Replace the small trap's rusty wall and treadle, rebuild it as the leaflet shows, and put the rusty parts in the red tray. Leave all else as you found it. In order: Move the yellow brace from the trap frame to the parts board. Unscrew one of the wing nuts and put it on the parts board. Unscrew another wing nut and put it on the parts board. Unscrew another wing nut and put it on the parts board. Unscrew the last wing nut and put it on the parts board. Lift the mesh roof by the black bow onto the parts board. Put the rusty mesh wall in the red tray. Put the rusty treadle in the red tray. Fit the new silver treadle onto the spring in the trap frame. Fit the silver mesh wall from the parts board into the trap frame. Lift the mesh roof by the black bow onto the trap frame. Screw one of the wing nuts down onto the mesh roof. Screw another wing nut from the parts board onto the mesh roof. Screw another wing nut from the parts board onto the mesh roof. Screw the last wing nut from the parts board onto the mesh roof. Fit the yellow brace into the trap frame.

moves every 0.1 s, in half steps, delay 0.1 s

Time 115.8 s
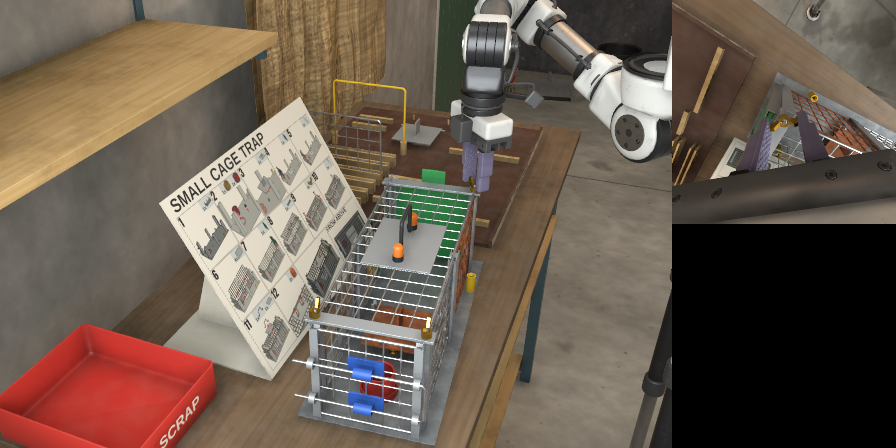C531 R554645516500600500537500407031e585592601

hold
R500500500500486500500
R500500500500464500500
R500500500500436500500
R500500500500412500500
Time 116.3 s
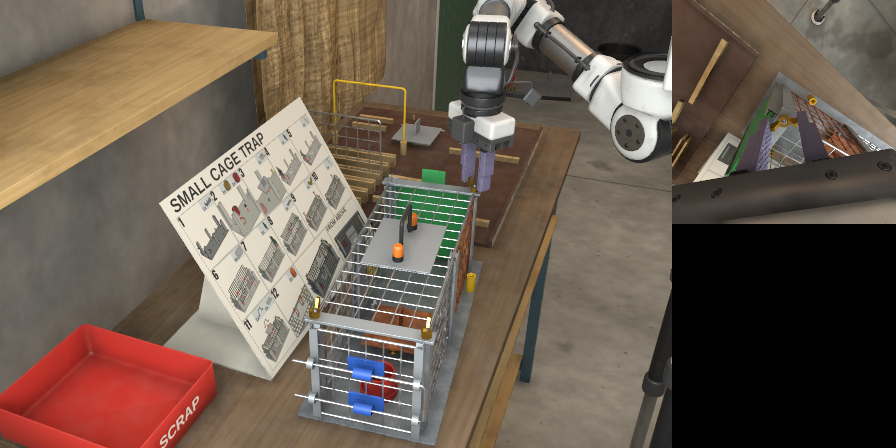C531 R554645516500600500552500415031e584594601

R502500500500396500500
R502500500500392500500e484530500
R502500500500390500500e494508499
R502500498500390500500e498500500
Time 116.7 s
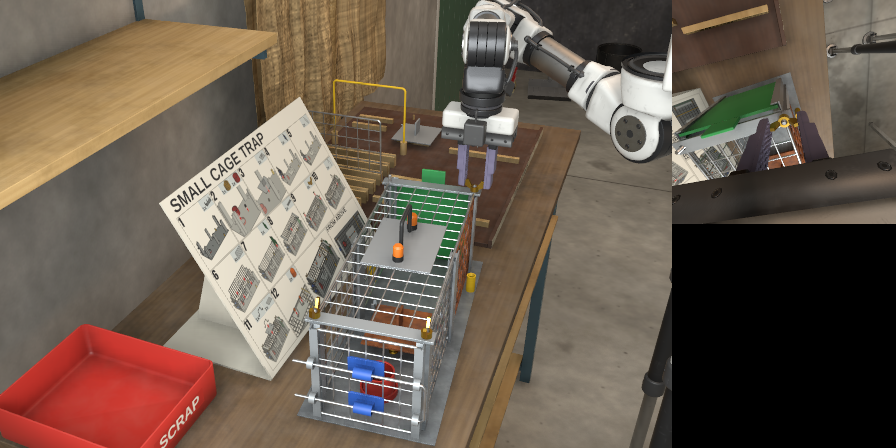C531 R554644516500600500595500470031e579602602

R502500498500390500500e502496500
R502500498500390500500e500502500
R502500498500390500500e502498502
R502500498500390500500e500498502
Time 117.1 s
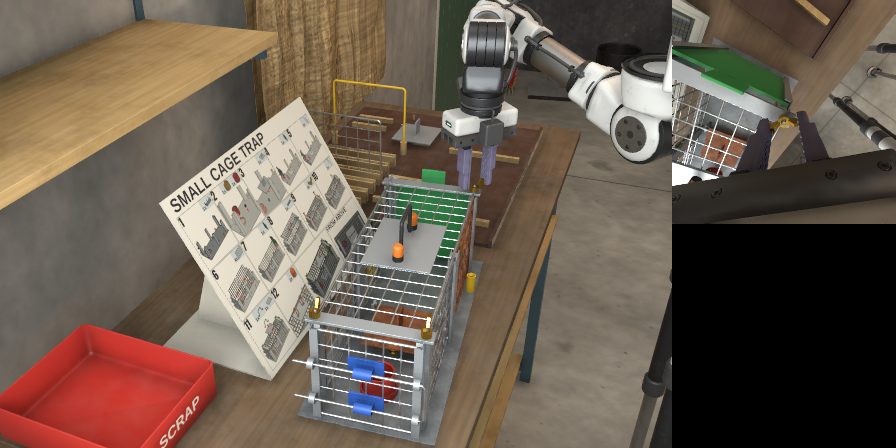C531 R554644516500600500589500546031e579602601

R504500500500390500500e500500502
R504500500498390500500e502498502
R504500500498390500500e500504502
R504500500500390500500e504498502
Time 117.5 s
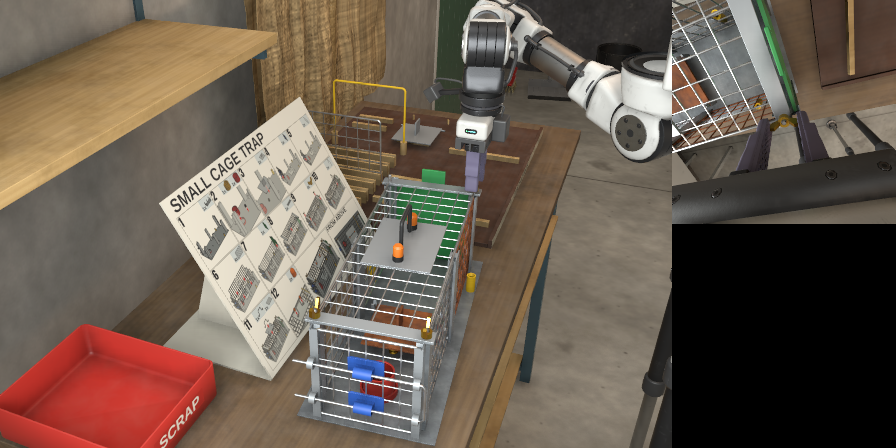C531 R554644516500600500531500595031e579602601

R504500500500400500500e498512500
R504500500500420500500e502502502
R504500502500446498500e508488503
hold
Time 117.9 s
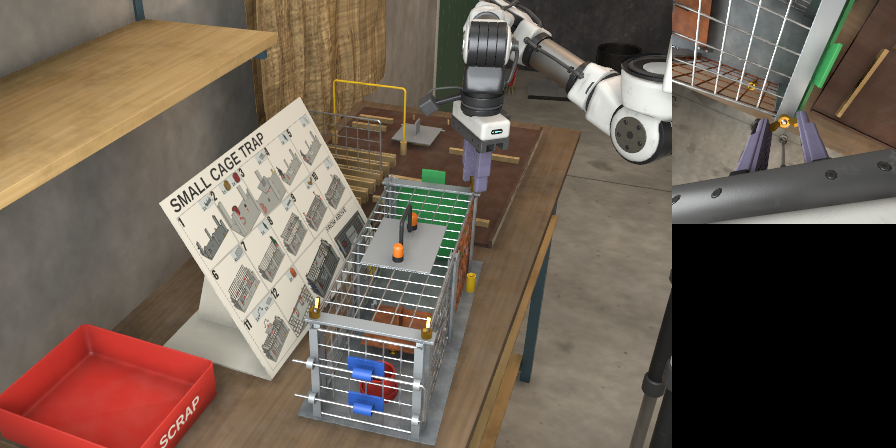C531 R554644516499600500468500595031e578603601

R504500502500494498500
hold
hold
hold
R500500500500500500500
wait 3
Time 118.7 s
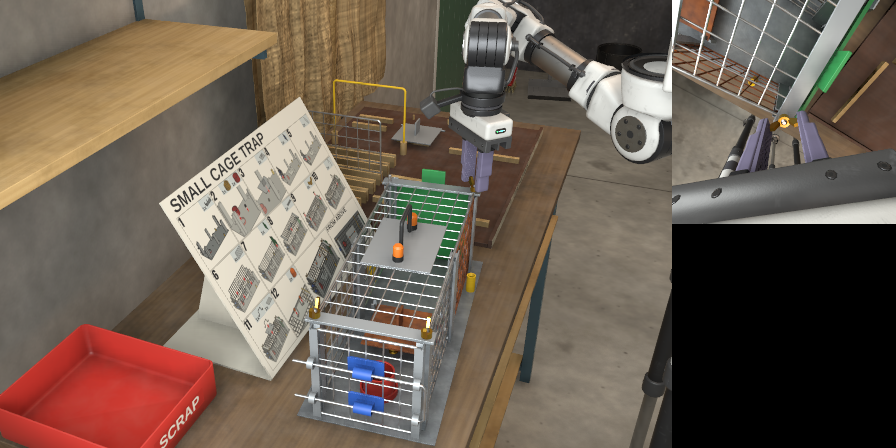C531 R554644516500600500462500592031e579601601

R500500500500500500514
R500500500500500500512
hold
hold
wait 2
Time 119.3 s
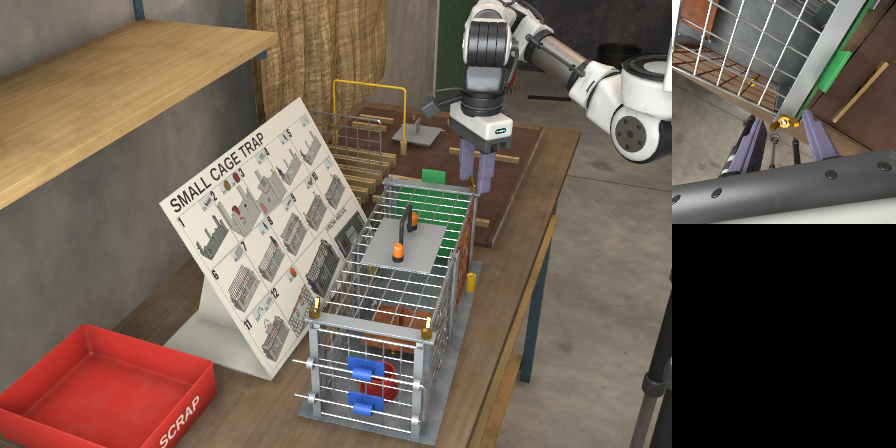C531 R554644516500600500462500592043e579601601

R502500500500510500500
R502500502500532498500
R502500502500558498500
R502500500500584500500
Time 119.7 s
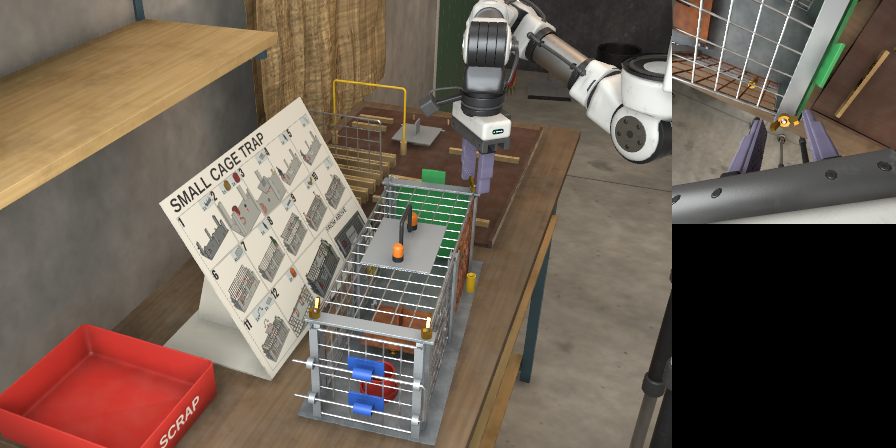C531 R554644516500600500476500597043e580600601

R502498500500602500500e524460497
R502498500500608500500e518472498
R500500500500608500500e504496502
R500500500500610500500e496508502
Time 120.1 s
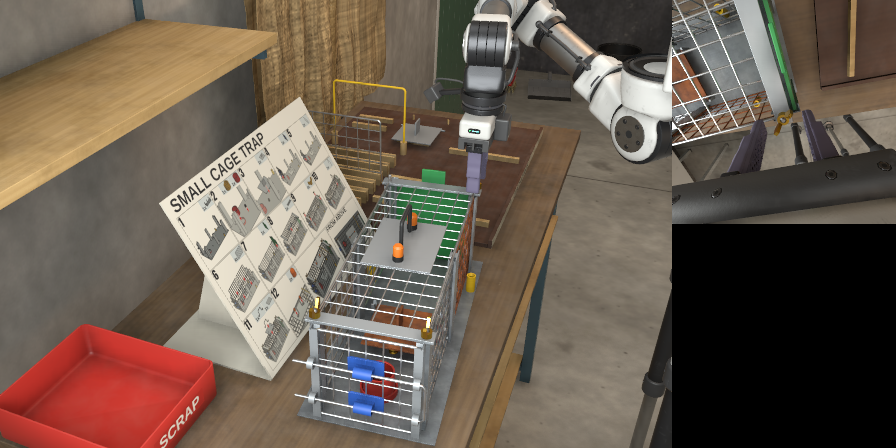C531 R554644516500600500545500590043e584593601

R500500500500610500500e500502502
R498500500500610500500e500502502
R500500500500610500500e502496500
R500500500500610500500e500500500
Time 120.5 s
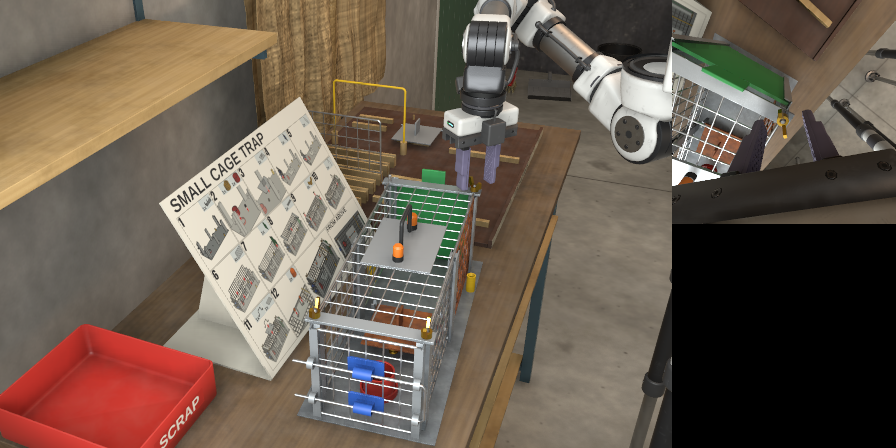C531 R554644516500600500595500532043e584593601

R500500500500608500500e496506500
R500500500500608500500e498502500
R500500498500610500500e500498500
R500500500500610500500e502498500
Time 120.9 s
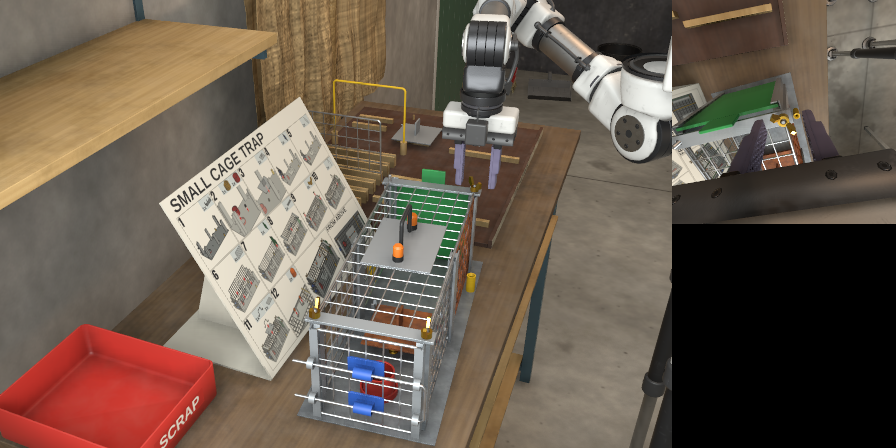C531 R554644516500600500590500457043e584593601

R500500500500602500500e502498500
R500500500500584500500e502498500
R500502500500560500500e492512501
R500502500500530500500
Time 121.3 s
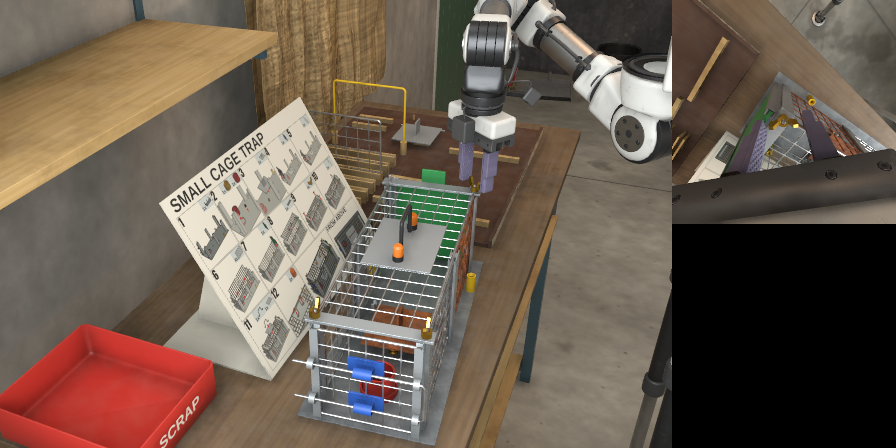C531 R554644516500600500545500411043e584593601

hold
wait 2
R500498500500500500460
R500500500500500500460
R500500500500500500460
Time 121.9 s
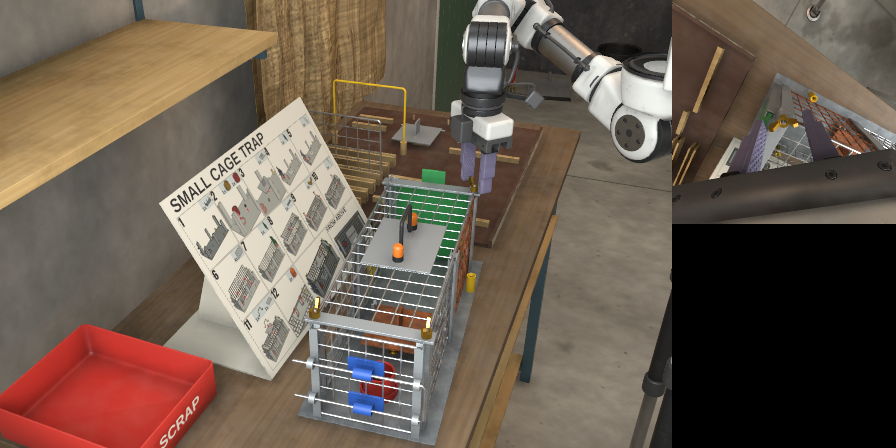C531 R554644516500600500538500407043e583594601

hold
R500500500500500500468
hold
R500500498500492500500
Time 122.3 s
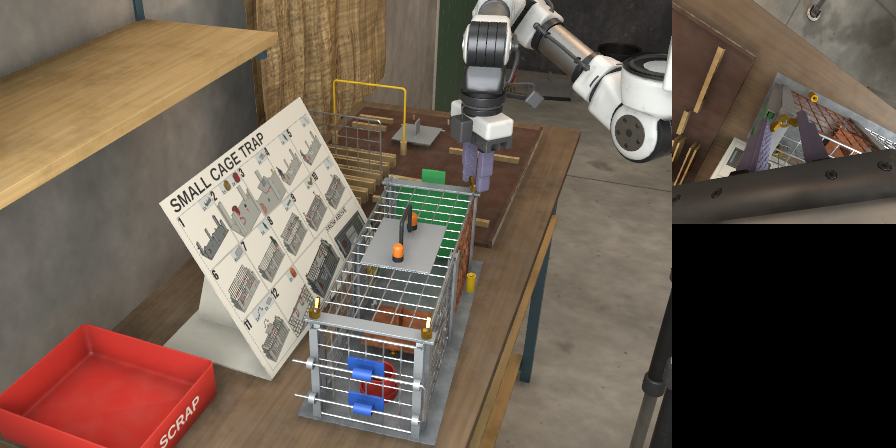C531 R554644516500600500538500407031e583594601

R500500500500470500500
R500498500500442500500e480538502
R500498500500416500500
R500498498500398500500e480538498
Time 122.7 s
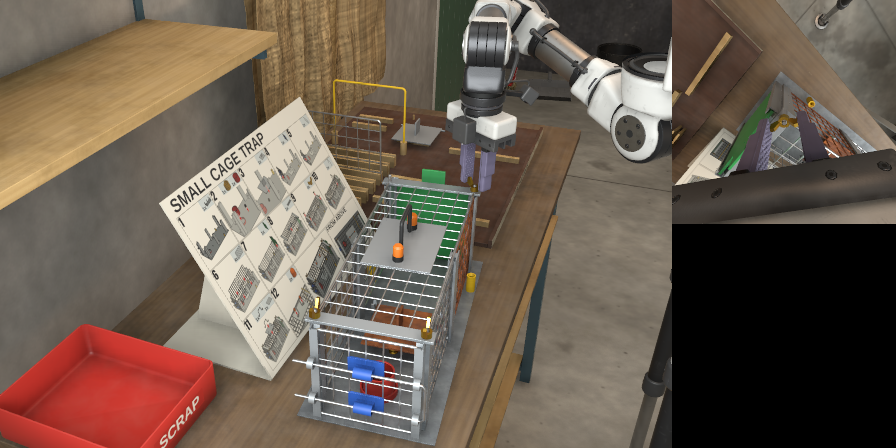C531 R554644516500600500562500421031e582598602

R500498498500392500500e488522499
R502498498500390500500e498500500
R502498498500390500500e498500500
R502500498500390500500e500498500
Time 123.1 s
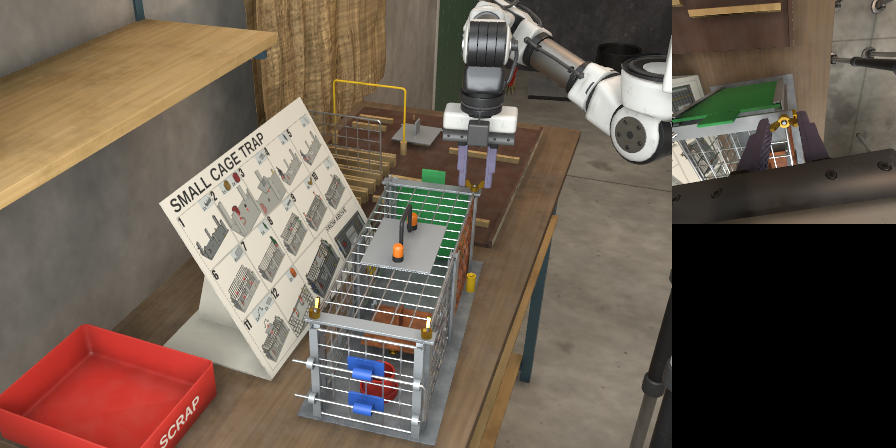C531 R554644516500600500599500486031e579603601

R502500498500390500500e502498500
R504500498500390500500e498502500
R504500498500390500500e502498502
R504500498500390500500e500500502
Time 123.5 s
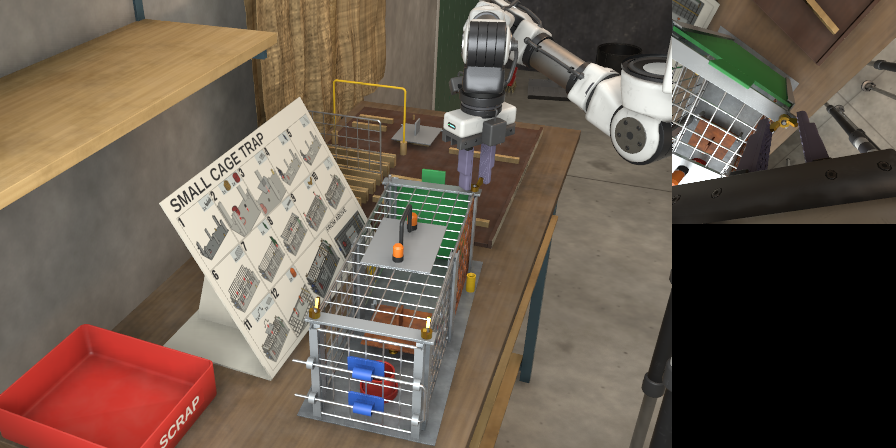C531 R554644516500600500581500559031e578603601

R504500498500390500500e502498502
R504500500500390500500e502498502
R504500500500390498500e500504502
R504500500500398498500e504496502
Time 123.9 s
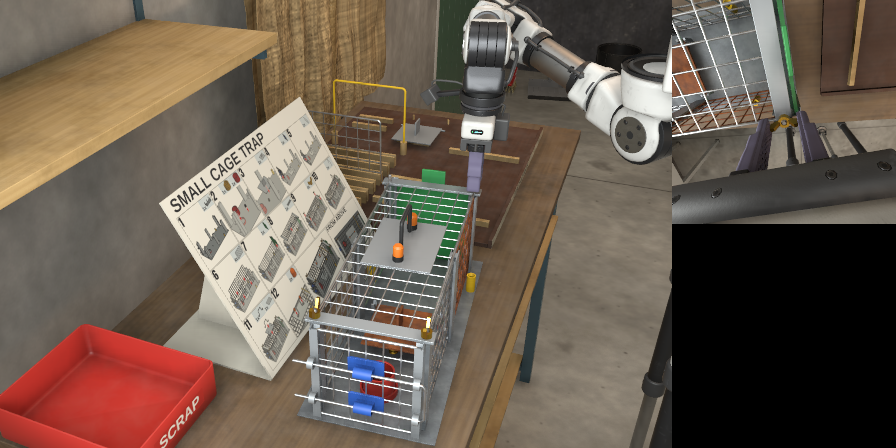C531 R554644516499600500516500599031e579603601

R504500500500416498500e502498502
R504500500500440498500
R504500502500468498500
hold
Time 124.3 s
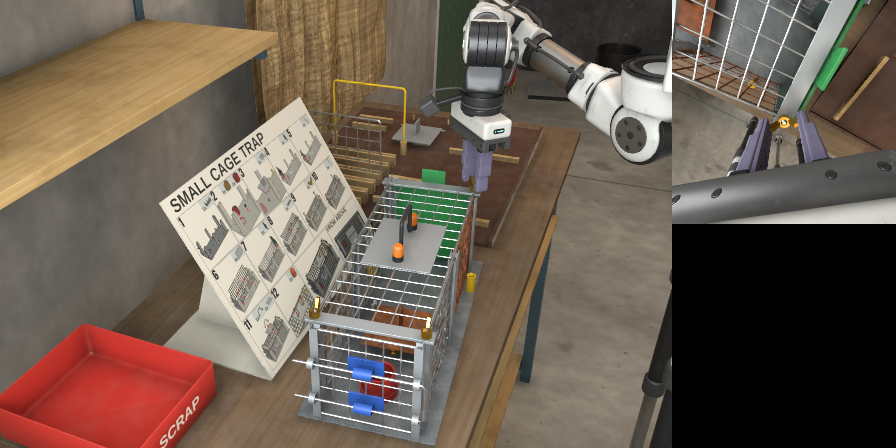C531 R554644516499600500464500593031e578603601

hold
hold
hold
R500500500500500500500
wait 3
R500500500500500500514
R500500500500500500512
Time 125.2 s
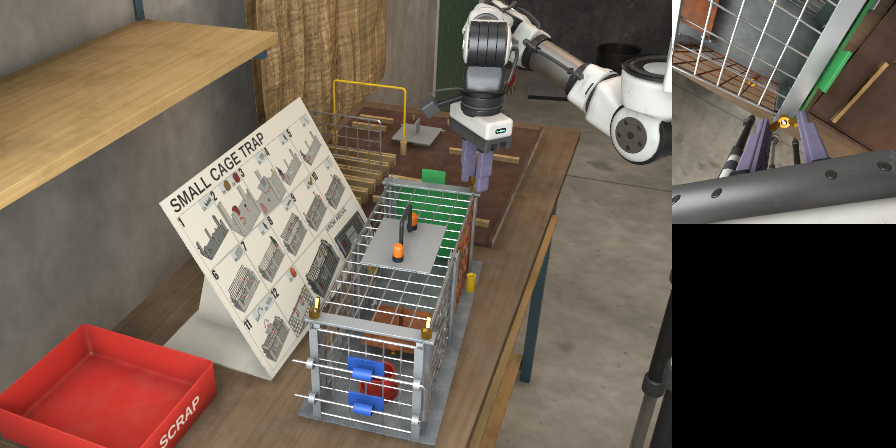C531 R554644516499600500462500592031e578604601

hold
hold
R502500500500506500500
R502500502500528498500
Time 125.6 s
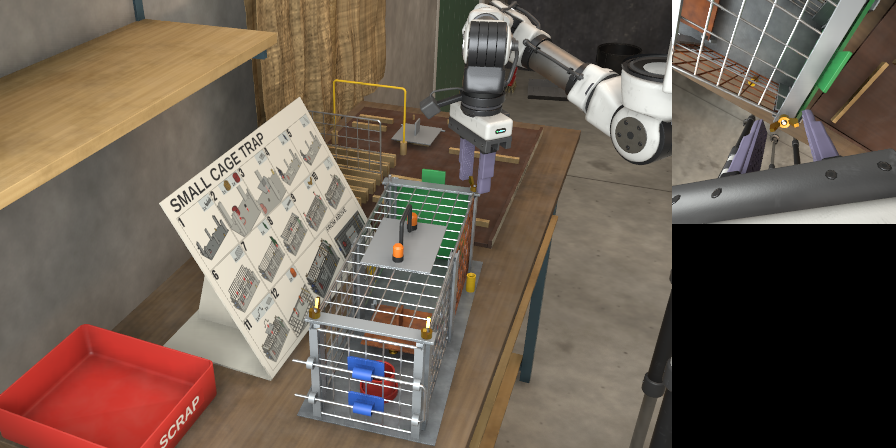C531 R554644516499600500462500592043e578604601

R502498502500554498500
R502498502500580500500
R502500500500598500500
R500502500500606500500e522462500
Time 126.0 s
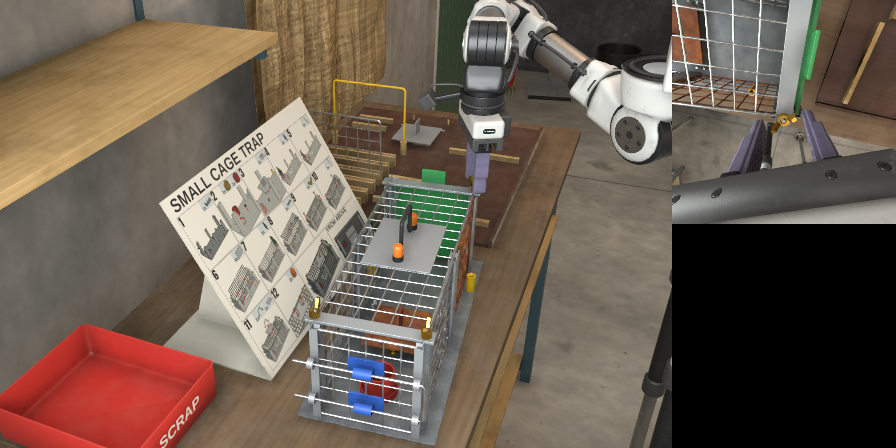C531 R554644516500600500504500600043e581599601

R498500500500610500500e516474498
R500500500500610500500e504494500
R500500500500610500500e502496500
R500500500500608500500e500500500
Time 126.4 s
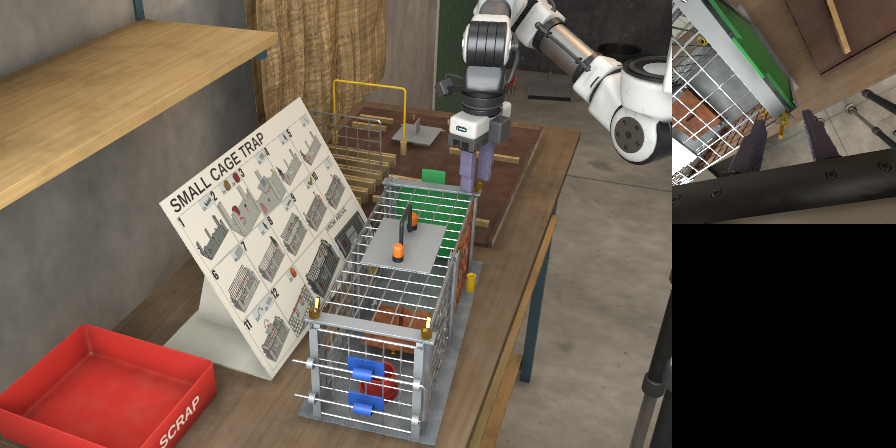C531 R554644516500600500573500569043e584593601

R500500500500610500500e496506500
R500500500500610500500e498504500
R500500498500610500500e502498500
R500500500500610500500e502500500
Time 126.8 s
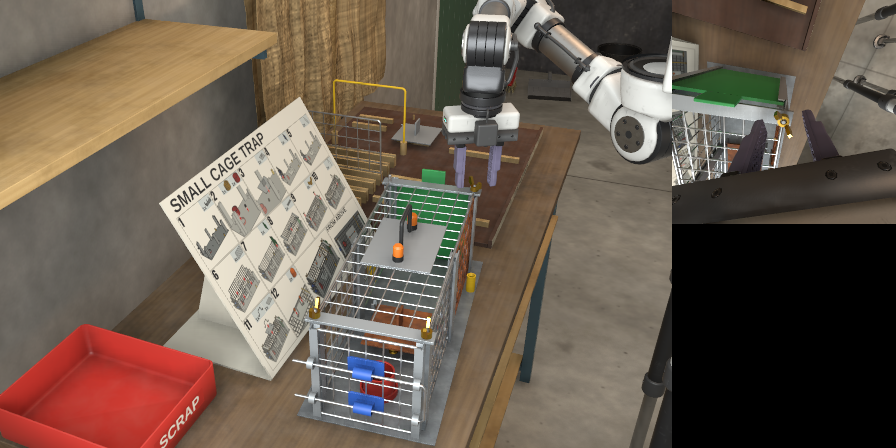C531 R554644516500600500600500498043e584594601

R502500500500608500500e504494502
R500500500500608500500e502496502
R500500500500606500500e496506500
R500500500500590500500e494510501
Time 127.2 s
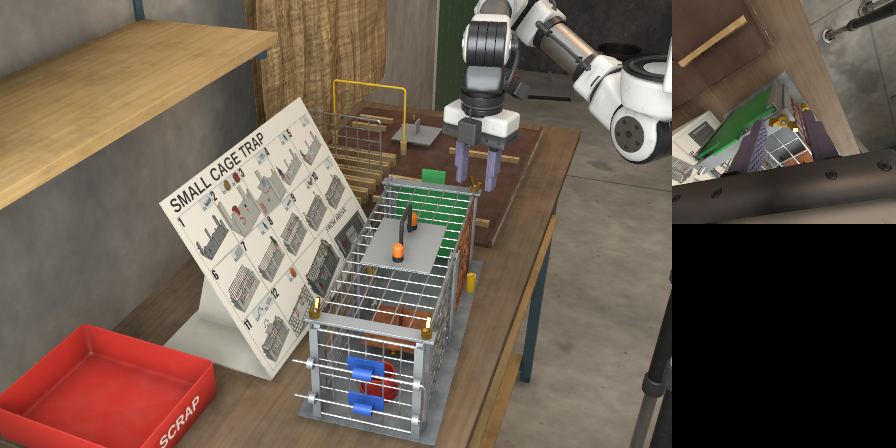C531 R554644516500600500571500429043e584593601

R500500500500566500500
R500500500500534500500
R500500500500512500500
hold
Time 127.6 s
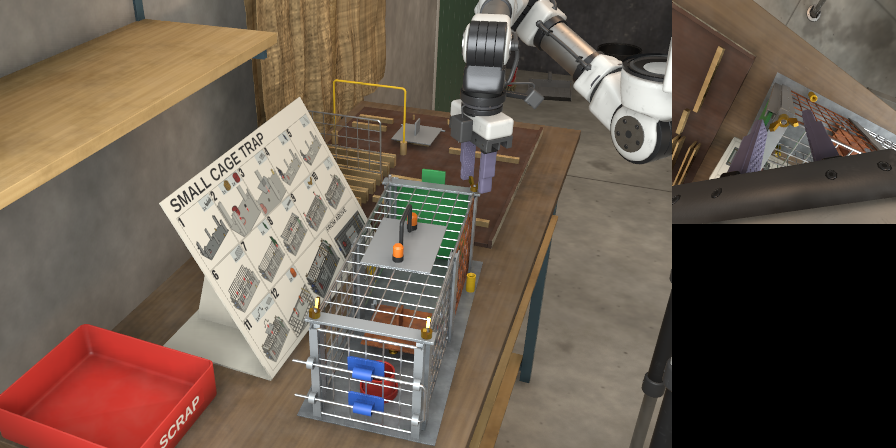C531 R554644516500600500538500407043e585592601

hold
R500498500500500500460
R500498500500500500460
R500500500500500500460
hold
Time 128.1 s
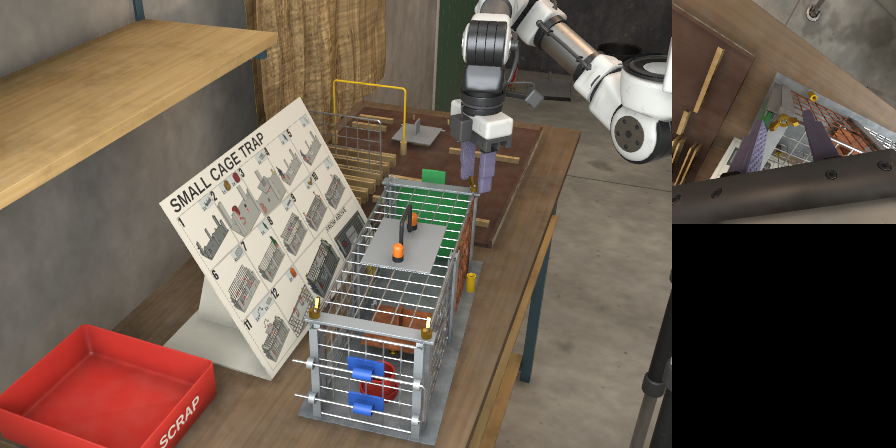C531 R554644516500600500537500407043e585592601

R500500500500500500467
hold
R500500500500494500500
R500500500500474500500
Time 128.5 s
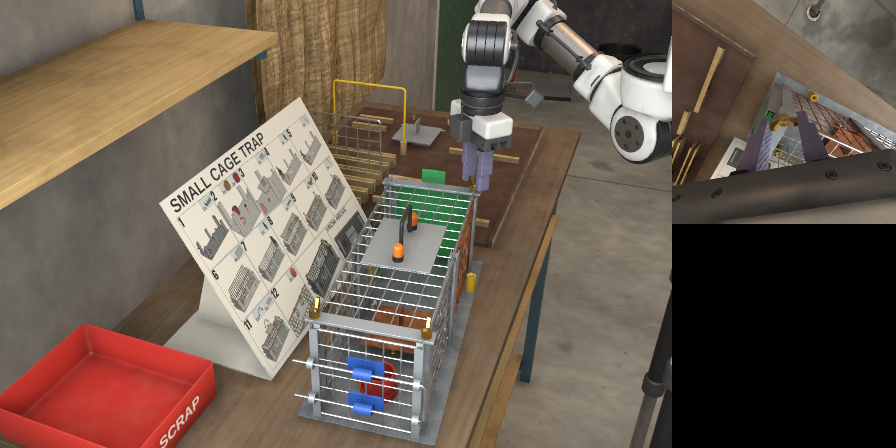C531 R554644516500600500538500407031e585592601

R500502500500448500500
R500500498500420500500
R502500498500400500500
R502500498500392502500e478540498
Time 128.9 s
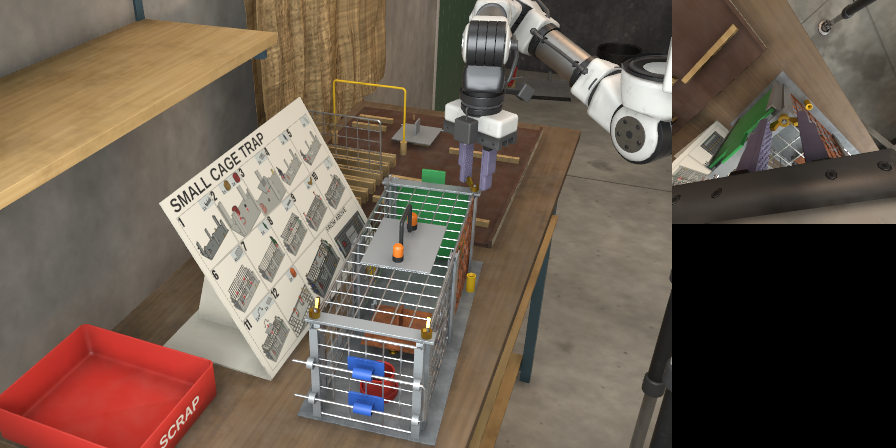C531 R554644516500600500572500431031e582597601

R502500500500390502500e488526499
R502502500500390500500e498504500
R502502500500390500500e500500500
R502502498500390500500e500500500
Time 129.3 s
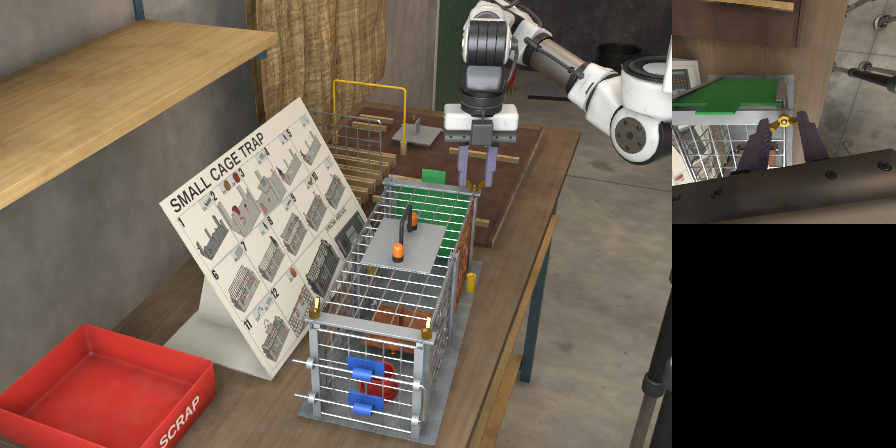C531 R554644516500600500600500501031e579603601

R502502498500390500500e502498500
R502502498500390500500e498504500
R504500500500388500500e500498502
R504500500500388500500e500502502
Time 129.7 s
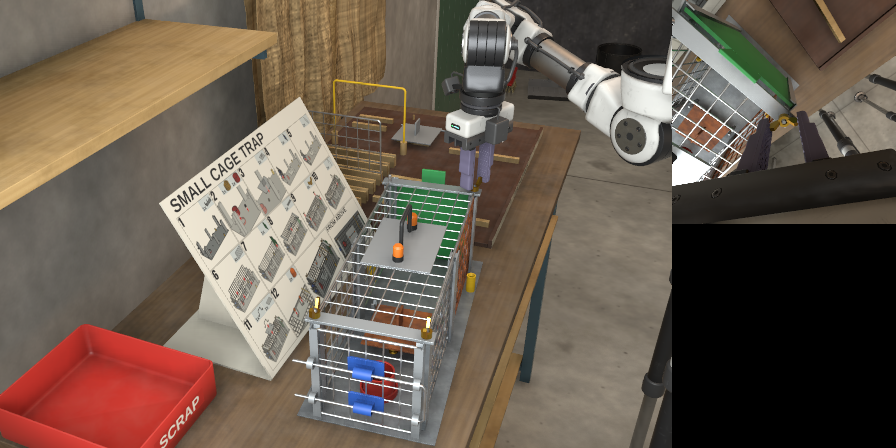C531 R554644516500600500571500570031e579603601

R504500500500390500500e500502502
R504500500500390500500e502500502
R504500500500394500500e500502502
R504500500500410500500e504494502
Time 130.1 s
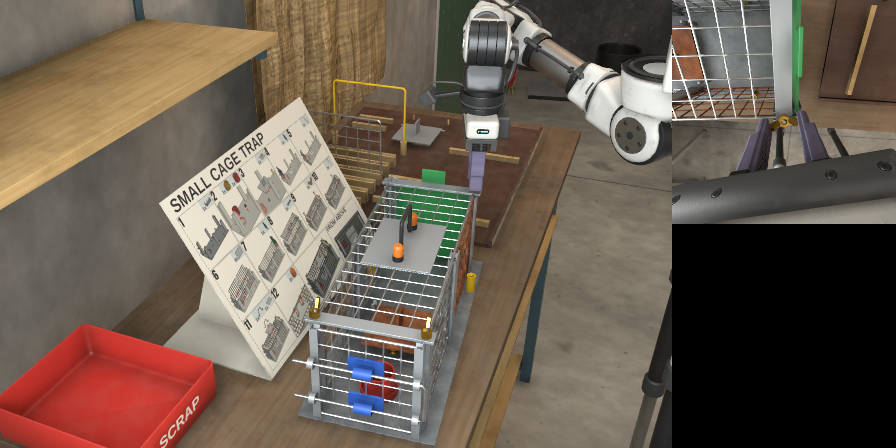C531 R554644516500600500501500600031e578603601

R504500502500434498500e506490501
R504500502500464498500
hold
hold
